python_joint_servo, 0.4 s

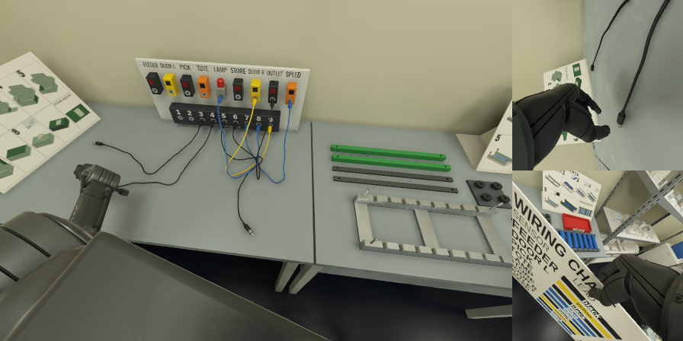R joints 43 112 -43 65 107 -72 -7, 287 -726 1273, -16 11 -98, 83 -52 -19, 0, tips 13 33 104, 18 43 105, 4 42 104, -10 40 102, -23 40 91. L joints -17 29 32 84 -21 -55 12, 262 693 902, -44 59 -67, -78 -62 -3, 14, tips 12 -21 104, 13 -58 106, 5 -37 62, -8 -34 55, -18 -33 50. Torso joints 872. Base. Head 23 54. Camera 118 27 1532, 53 23 -81, 39 -92 0
right.servo_j([0.744, 1.954, -0.750, 1.139, 1.874, -1.264, -0.121])
right.gripper.move(0.000)
right.move_thumb(0.013, 0.033, 0.104)
right.move_index(0.018, 0.043, 0.105)
right.move_middle(0.004, 0.042, 0.104)
right.move_ring(-0.010, 0.040, 0.102)
right.move_little(-0.023, 0.040, 0.091)
left.servo_j([-0.288, 0.509, 0.561, 1.463, -0.373, -0.955, 0.213])
left.gripper.move(0.014)
left.move_thumb(0.012, -0.021, 0.104)
left.move_index(0.013, -0.058, 0.106)
left.move_middle(0.005, -0.037, 0.062)
left.move_ring(-0.008, -0.034, 0.055)
left.move_little(-0.018, -0.033, 0.050)
torso.move(0.872)
base.move(0.000, 0.000, 0.000)
head.move(0.400, 0.951)

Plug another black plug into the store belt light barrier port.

right.servo_j([0.743, 1.955, -0.748, 1.139, 1.873, -1.266, -0.121])
right.move_thumb(0.014, 0.062, 0.088)
right.move_index(0.015, 0.022, 0.093)
right.move_middle(0.004, 0.037, 0.101)
right.move_ring(-0.009, 0.035, 0.099)
left.servo_j([-0.246, 0.503, 0.547, 1.323, -0.437, -0.863, 0.276])
left.move_thumb(0.012, -0.021, 0.105)
left.move_index(0.012, -0.058, 0.106)
